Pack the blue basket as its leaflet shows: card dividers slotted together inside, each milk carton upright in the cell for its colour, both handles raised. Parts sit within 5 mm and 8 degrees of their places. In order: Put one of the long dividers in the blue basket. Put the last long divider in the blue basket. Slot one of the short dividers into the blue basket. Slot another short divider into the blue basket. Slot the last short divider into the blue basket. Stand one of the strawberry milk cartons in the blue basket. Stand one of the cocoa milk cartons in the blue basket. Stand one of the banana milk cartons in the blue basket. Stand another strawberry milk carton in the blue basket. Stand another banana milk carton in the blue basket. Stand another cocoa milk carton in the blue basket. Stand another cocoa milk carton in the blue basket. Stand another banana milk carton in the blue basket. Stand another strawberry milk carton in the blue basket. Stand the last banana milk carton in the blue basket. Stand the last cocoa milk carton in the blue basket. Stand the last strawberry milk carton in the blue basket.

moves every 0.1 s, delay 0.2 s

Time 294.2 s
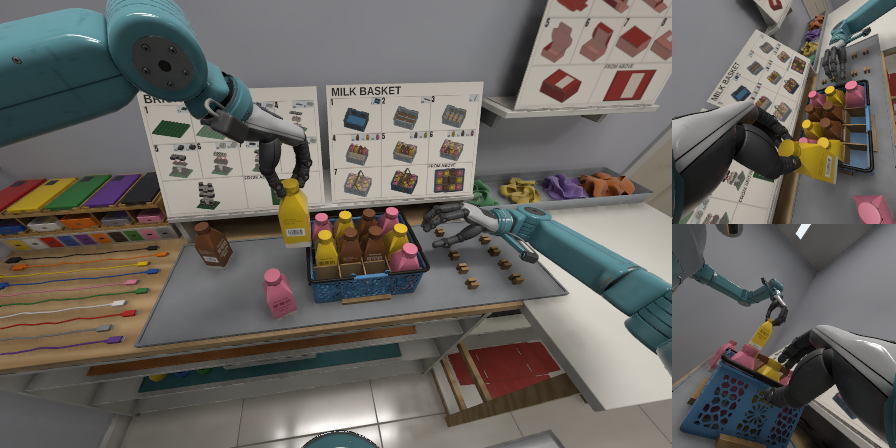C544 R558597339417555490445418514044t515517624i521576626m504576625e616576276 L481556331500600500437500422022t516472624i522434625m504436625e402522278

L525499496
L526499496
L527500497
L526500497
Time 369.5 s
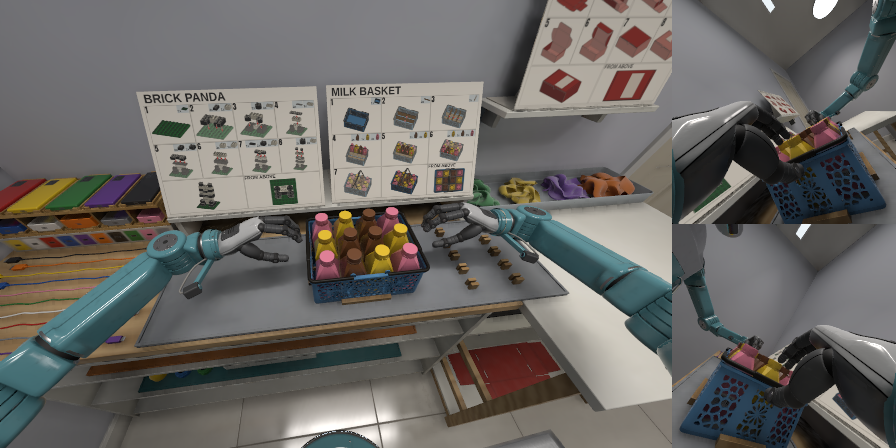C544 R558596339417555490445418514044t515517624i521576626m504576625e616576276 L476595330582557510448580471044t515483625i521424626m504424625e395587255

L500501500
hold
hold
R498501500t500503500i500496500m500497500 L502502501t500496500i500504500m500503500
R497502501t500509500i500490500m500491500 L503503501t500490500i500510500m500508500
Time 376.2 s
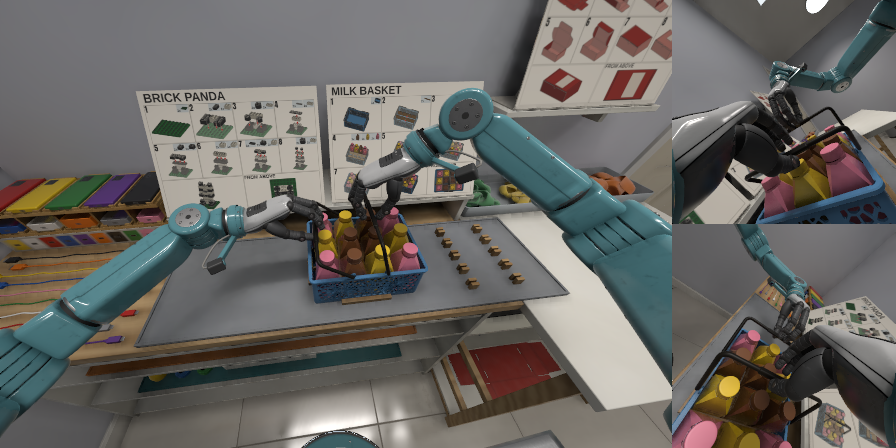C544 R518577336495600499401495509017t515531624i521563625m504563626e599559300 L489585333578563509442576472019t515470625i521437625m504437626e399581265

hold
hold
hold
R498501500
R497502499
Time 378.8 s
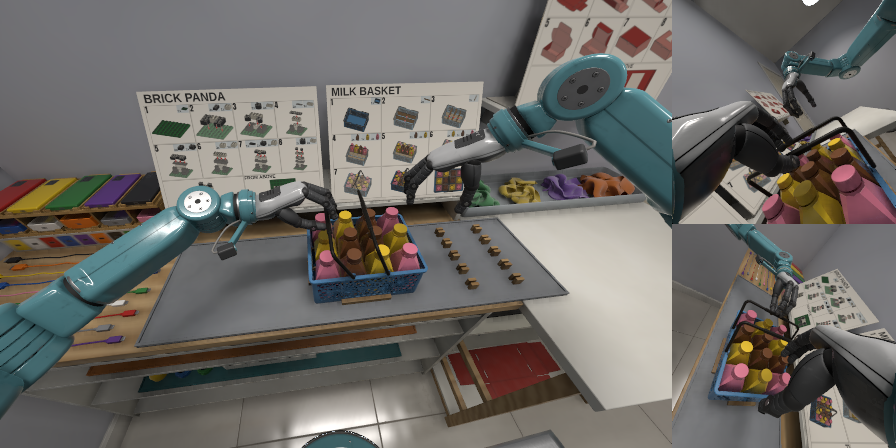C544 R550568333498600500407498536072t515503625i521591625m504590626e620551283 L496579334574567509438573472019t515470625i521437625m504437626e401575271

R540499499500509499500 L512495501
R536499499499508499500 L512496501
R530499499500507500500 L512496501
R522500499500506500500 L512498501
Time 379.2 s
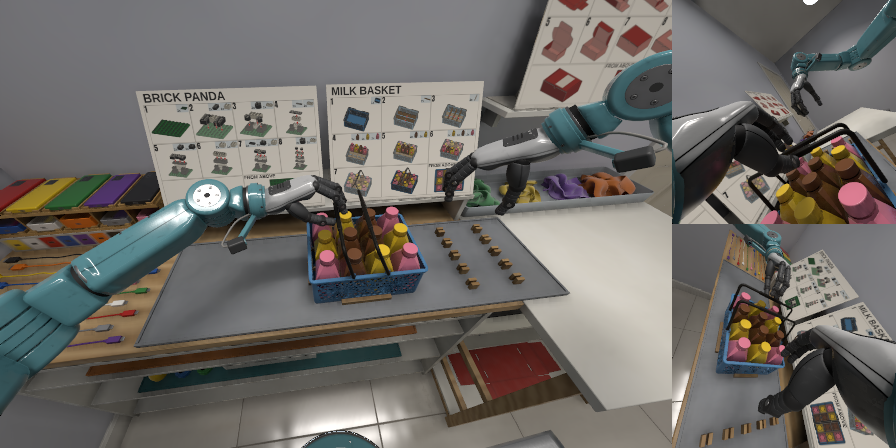C544 R568566333500600500413499549072t515503625i521591625m504590626e629546270 L501576335574567509438573472019t515470625i521437625m504437626e403572274

R516500499500504500500 L512499501
R508501500 L511499501
L509499502
L508500502
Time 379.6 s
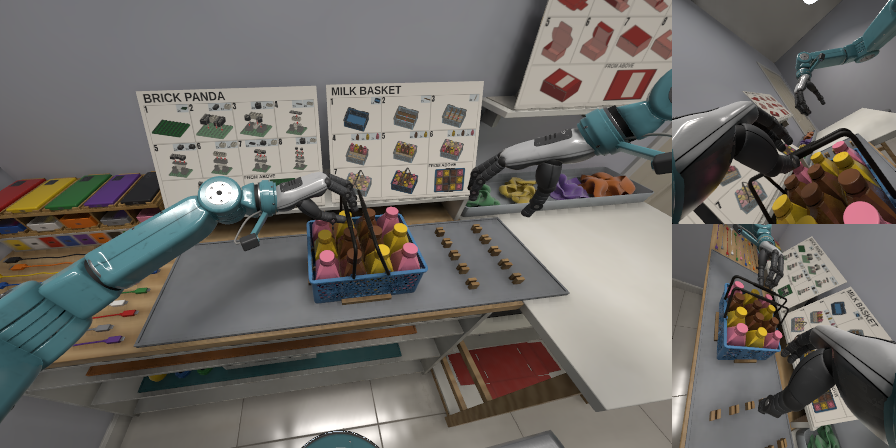C544 R578566332499600500418499557072t515503625i521591625m504590626e632542262 L507575335574567509438573472018t515470625i521437625m504437626e406572276

L507500501
L506500500
L504500500
L502500500
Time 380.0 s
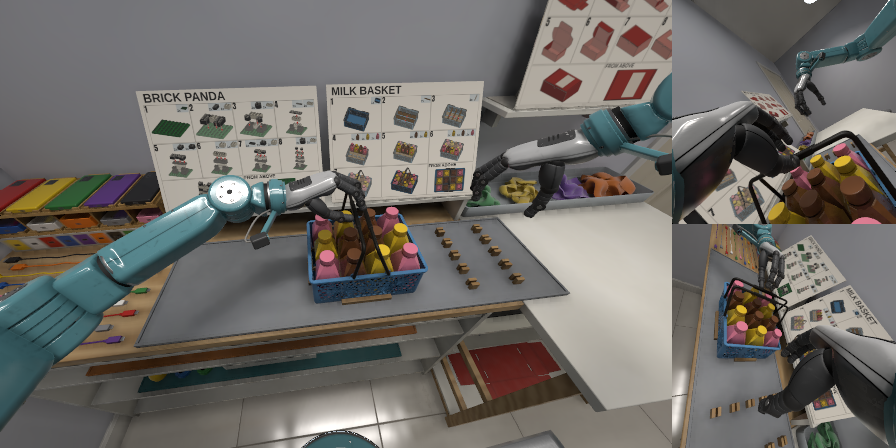C544 R579566332499600500418499557072t515503625i521591625m504590626e632542261 L510574336574567509438573472018t515470625i521437625m504437626e408571278

L501500500
hold
hold
L501501500
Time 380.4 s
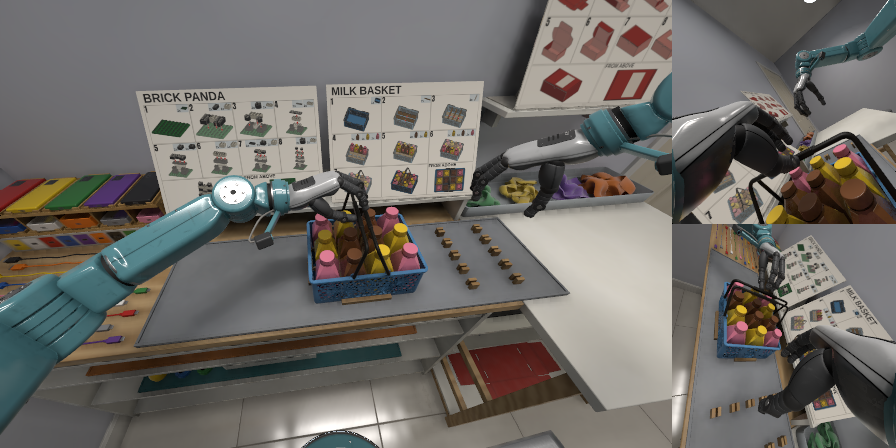C544 R579566332499600500418499557072t515503625i521591625m504590626e632542262 L511574336574567509438573472018t515470625i521437625m504437626e409571278

L503501500
L504501501
L504501501
L503501500
L503500500
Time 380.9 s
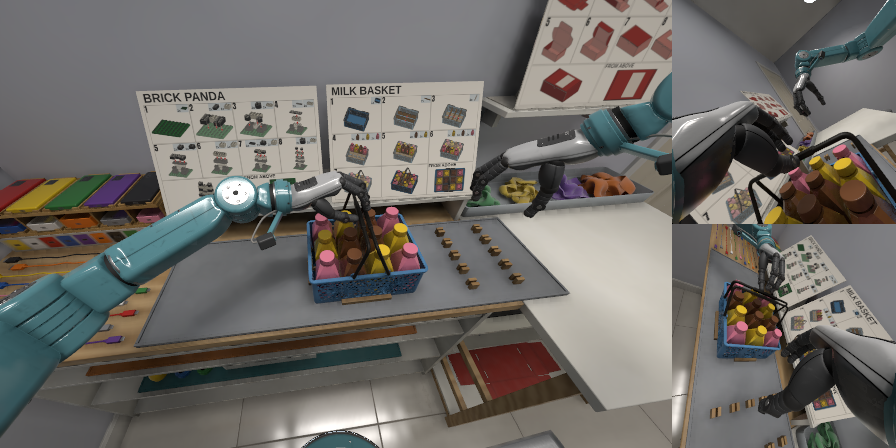C544 R579566332499600500418499557072t515503625i521591625m504590626e632542262 L512575336574566509438573472018t515470625i521437625m504437626e410571279

L503500500
L502500501
L502501501
hold
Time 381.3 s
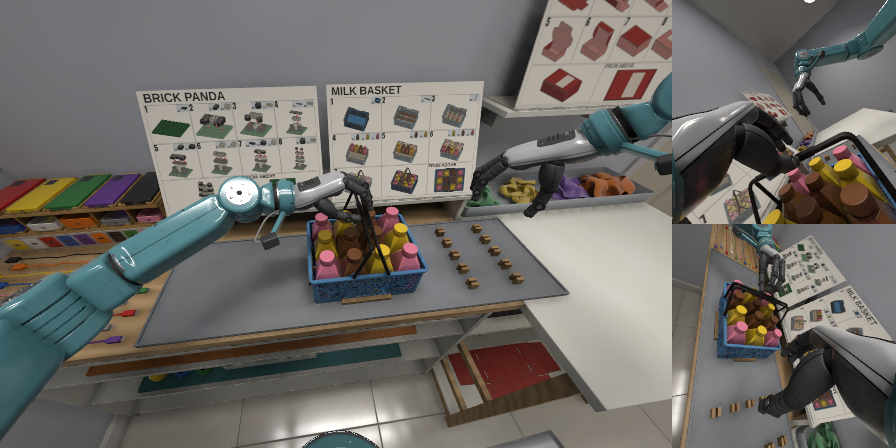C544 R579566332499600500418499557072t515503625i521591625m504590626e632542262 L514575336574567509438573472018t515470625i521437625m504437626e411571279

hold
hold
L494497498t500505499i500495500m500495499
L487494497t500510499i500489500m500489499
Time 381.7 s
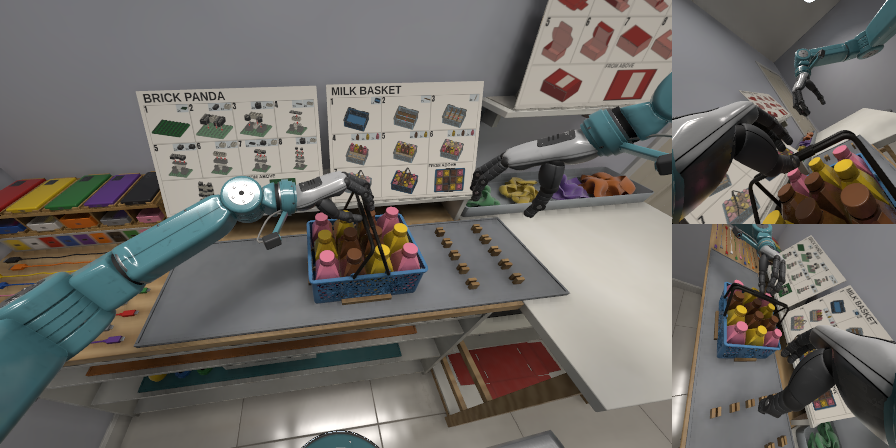C544 R579566332499600500418499557072t515503625i521591625m504590626e632542262 L514575336574567509438573472018t515470625i521437625m504437626e411572279

L479490496499499501500t500515500i500485500m500486500e481490494
L475489495498498502500t500518500i500483500m500484500e476485493
L472490493497496505500t500518500i500483500m500482500e471475491
L472494491496493509500i500488500
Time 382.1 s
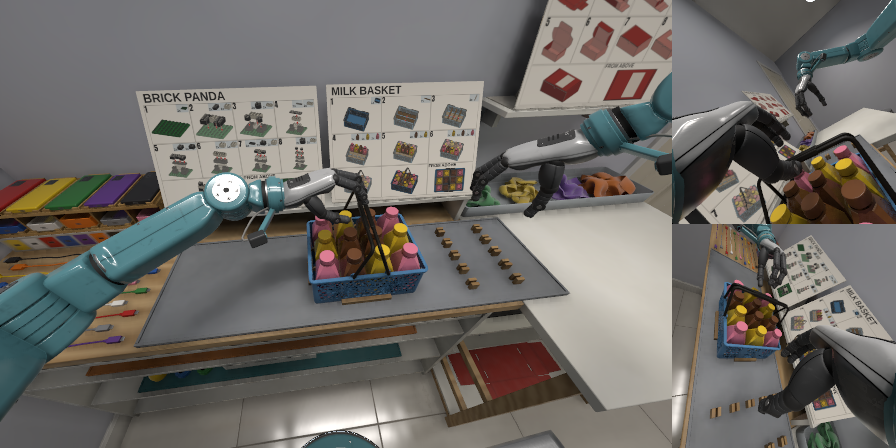C544 R579566332499600500418499557072t515503625i521591625m504590626e632542261 L508572335573567509437572471042t515481624i521424625m504425625e407570278

L472495489495492511500
L472497488494492512500
L473496488494491512500
L474495487495491512500
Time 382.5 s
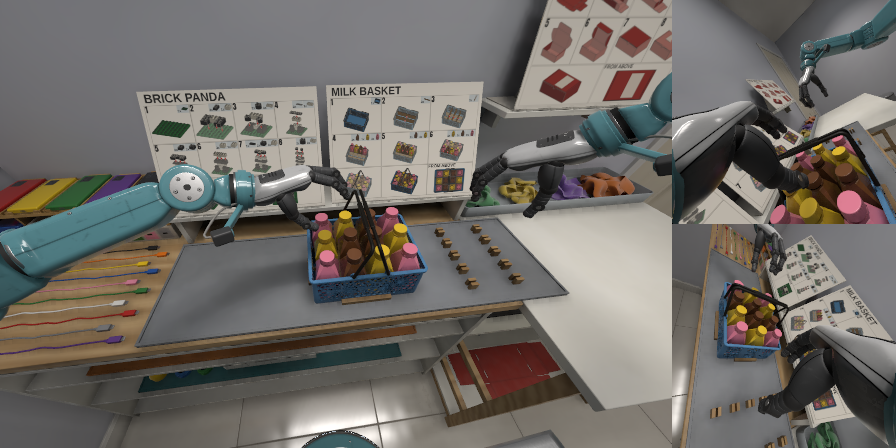C544 R579567332499600500418499557072t515503625i521591625m504590626e632542262 L496570331563577511432562460071t515496624i521410625m504410625e394557274

L474496487495492511500
L473497488494492511500e488464483
L473498488494491512500e490468483
L473499488494491512500e491475483
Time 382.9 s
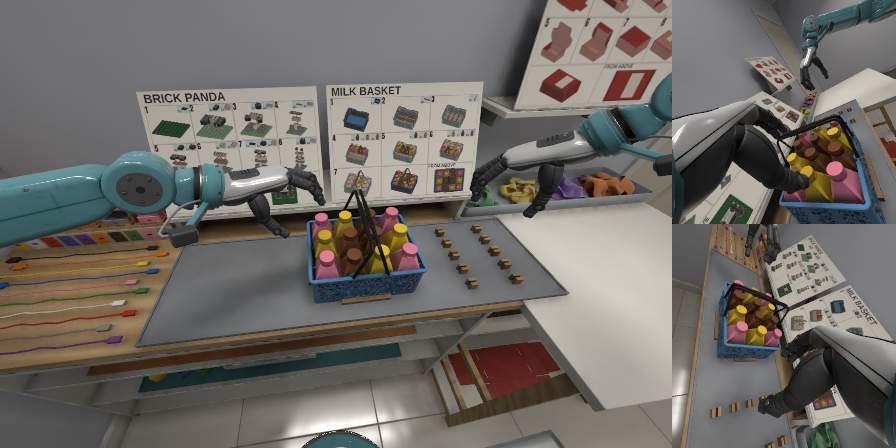C544 R579567332499600500418499557072t515503625i521591625m504590626e632542262 L484569326548587513429547447072t515497624i521410625m504409625e385538267

L473499489494491512500
L473497489494491512500
L474497489494492512500
L474498489494492512500
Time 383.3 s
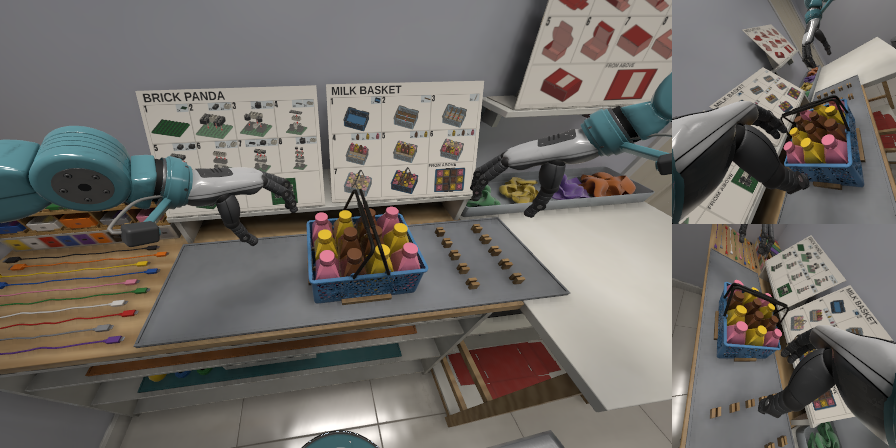C544 R579566332499600500418499557072t515503625i521591625m504590626e632542261 L471568321531595510431530434072t515497624i521410625m504409625e381527259

L474498489495491512500
L474497489495491511500
L478498491495493510500e498488490
L482498493496494509500
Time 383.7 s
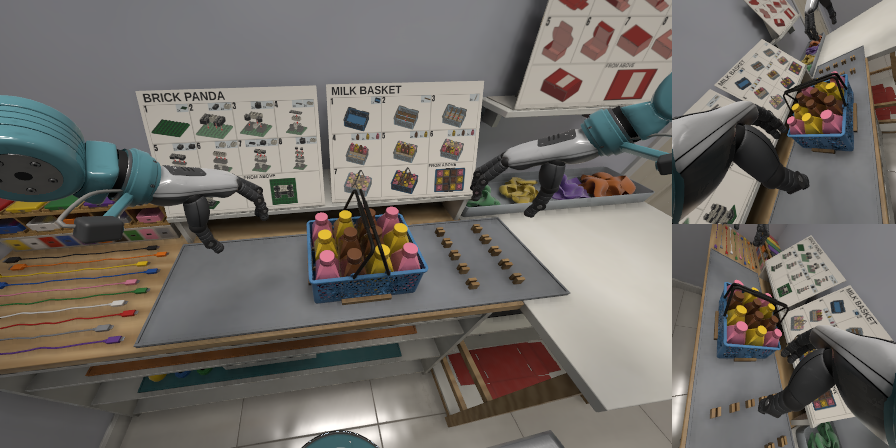C544 R579566332499600500418499557072t515503625i521591625m504590626e632542261 L459568316513599506436513424072t515497624i521410625m504409625e378522253

L486499495497495507500
L489500496498497505500
L494500498
L498500499499499501500
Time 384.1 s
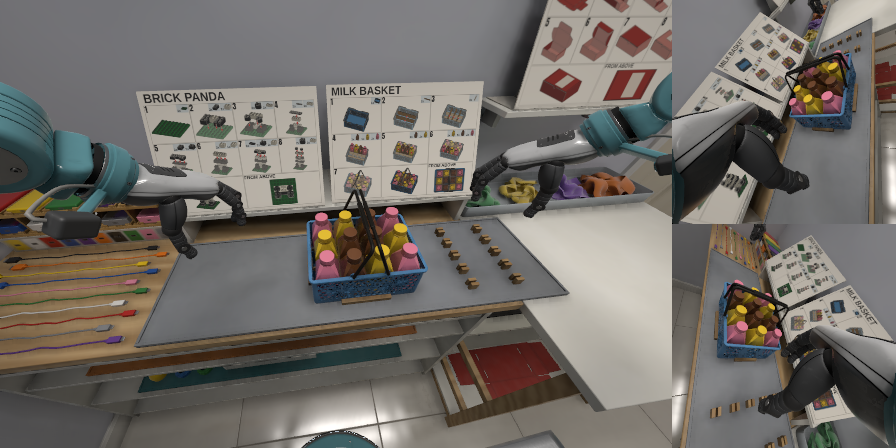C544 R579567332499600500418499557072t515503625i521591625m504590626e632542262 L451567313502600501442502418072t515497624i521410625m504409625e378518250

hold
L500500500500500500500
hold
hold
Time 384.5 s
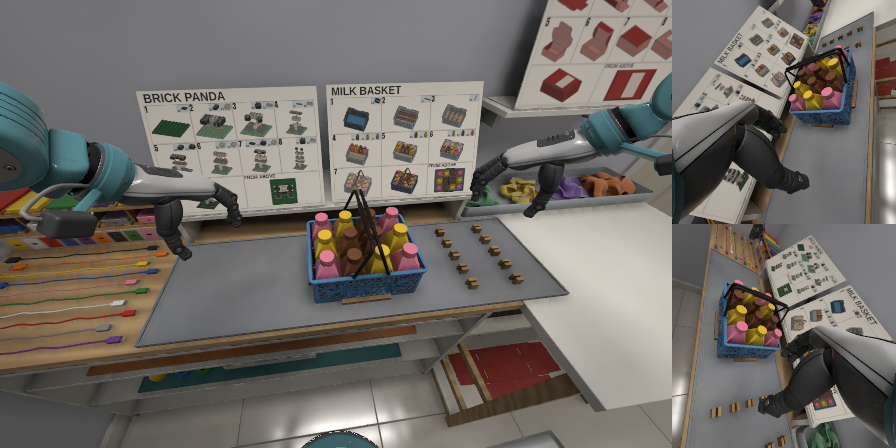C544 R579567332499600500418499557072t515503625i521591625m504590626e632542262 L450567312500600500443500418072t515497624i521410625m504409625e377518249

hold
hold
hold
hold
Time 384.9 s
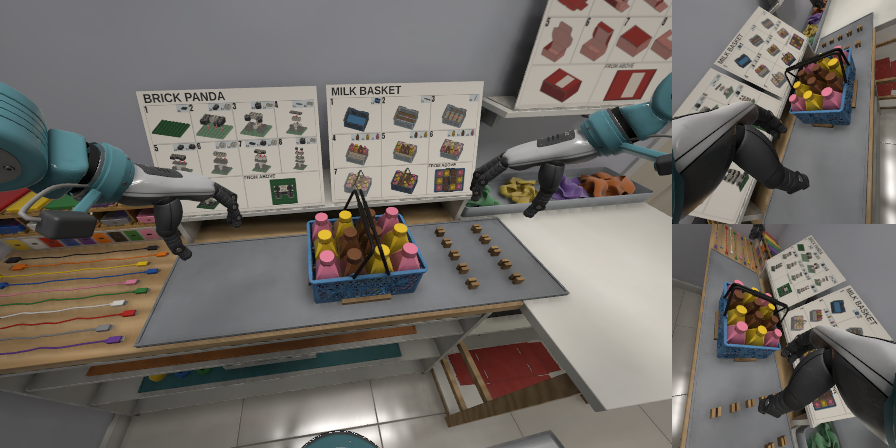C544 R579567332499600500418499557072t515503625i521591625m504590626e632542262 L450567312500600500443500418072t515497624i521410625m504409625e377518249

hold
hold
hold
hold
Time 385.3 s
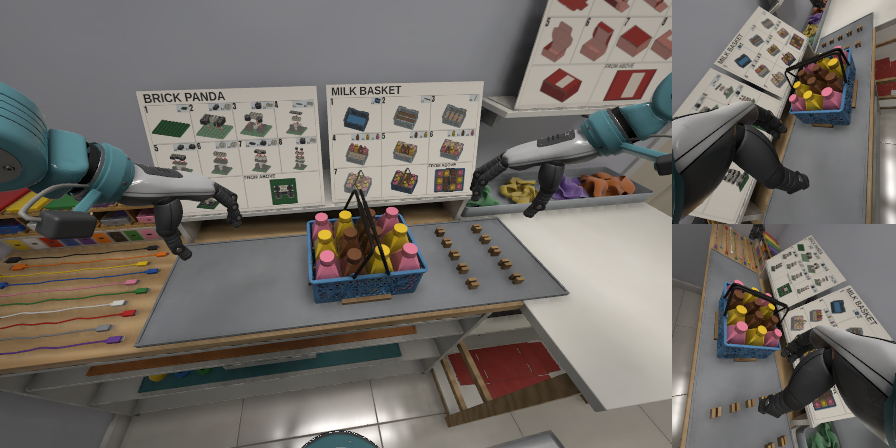C544 R579567332499600500418499557072t515503625i521591625m504590626e632542262 L450567312500600500443500418072t515497624i521410625m504409625e377518249

done
